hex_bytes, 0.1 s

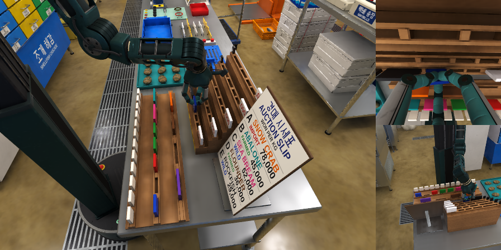R 20 516 578, -5 100 -2, -38 -4 -93, 3, tips 0 -7 150, 6 3 150, -13 8 152. Base. Camera 1411, -2 75 66, 100 3 0

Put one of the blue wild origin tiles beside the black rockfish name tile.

7F67DA82379D844806F42800800800800800800800800800800800800
